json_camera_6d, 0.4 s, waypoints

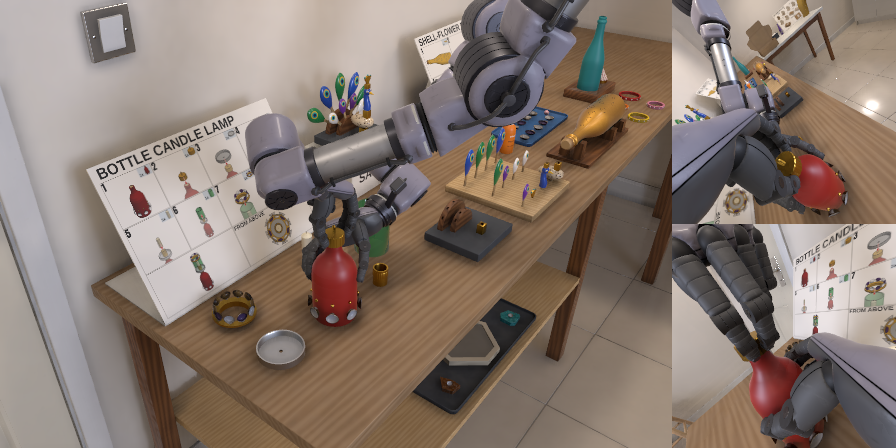R 0 84 1075, -15 89 -44, -99 -9 15, 73, tips 16 5 125, 25 93 126, 5 93 125, -15 91 122, -37 90 109. L -4 18 1027, 1 84 55, -70 39 -60, 30, tips 16 -25 124, 23 -70 125, 5 -69 125, -11 -41 59, -27 -38 54. Base. Camera 742, -1 -84 -54
{"right": {"position": [0.000, 0.084, 1.075], "rotation": [-0.089, -0.456, -0.886, -0.985, -0.091, 0.145], "gripper": 0.073, "thumb": [0.016, 0.005, 0.125], "index": [0.025, 0.093, 0.126], "middle": [0.005, 0.093, 0.125], "ring": [-0.015, 0.091, 0.122], "little": [-0.037, 0.090, 0.109]}, "left": {"position": [-0.004, 0.018, 1.027], "rotation": [0.716, 0.378, -0.587, -0.699, 0.394, -0.598], "gripper": 0.030, "thumb": [0.016, -0.025, 0.124], "index": [0.023, -0.070, 0.125], "middle": [0.005, -0.069, 0.125], "ring": [-0.011, -0.041, 0.059], "little": [-0.027, -0.038, 0.054]}, "base": [0.000, 0.000, 0.000]}

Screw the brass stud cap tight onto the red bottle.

{"right": {"position": [0.001, 0.084, 1.076], "rotation": [-0.088, -0.459, -0.884, -0.986, -0.085, 0.143], "gripper": 0.058, "thumb": [0.017, 0.033, 0.122], "index": [0.026, 0.079, 0.127], "middle": [0.005, 0.082, 0.125], "ring": [-0.016, 0.086, 0.122], "little": [-0.037, 0.090, 0.109]}, "left": {"position": [-0.003, 0.018, 1.027], "rotation": [0.998, 0.034, -0.061, -0.070, 0.540, -0.839], "gripper": 0.034, "thumb": [0.016, -0.022, 0.124], "index": [0.023, -0.072, 0.125], "middle": [0.005, -0.072, 0.125], "ring": [-0.011, -0.040, 0.059], "little": [-0.027, -0.037, 0.054]}, "base": [0.000, -0.001, 0.001]}
